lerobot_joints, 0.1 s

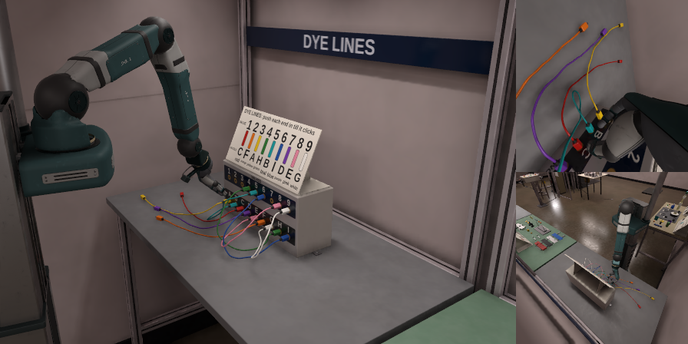R joints -38 63 104 -26 -73, 517 323 118, 63 -23 -74, -3 95 -32, 16, tips 15 26 124, 15 69 125, 6 44 73. Torso joints 904. Base. Camera 89 -1151 737, 34 88 -34, 93 -36 -1
{"j1.pos": -38.0, "j2.pos": 63.3, "j3.pos": 104.2, "j4.pos": -26.0, "j5.pos": -72.6, "grip.pos": 16, "thumb_x.pos": 15.5, "thumb_y.pos": 25.6, "thumb_z.pos": 123.9, "index_x.pos": 15.4, "index_y.pos": 68.6, "index_z.pos": 125.3, "middle_x.pos": 6.4, "middle_y.pos": 43.8, "middle_z.pos": 73.4, "t1.pos": 903.5, "forward.pos": 0.0, "left.pos": 0.0, "turn_left.pos": 0.0}

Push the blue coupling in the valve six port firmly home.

{"j1.pos": -36.4, "j2.pos": 60.8, "j3.pos": 105.4, "j4.pos": -24.6, "j5.pos": -57.4, "grip.pos": 16, "thumb_x.pos": 15.6, "thumb_y.pos": 25.3, "thumb_z.pos": 123.9, "index_x.pos": 15.4, "index_y.pos": 68.5, "index_z.pos": 125.2, "middle_x.pos": 6.5, "middle_y.pos": 44.0, "middle_z.pos": 73.7, "t1.pos": 903.6, "forward.pos": 0.0, "left.pos": 0.0, "turn_left.pos": 0.0}
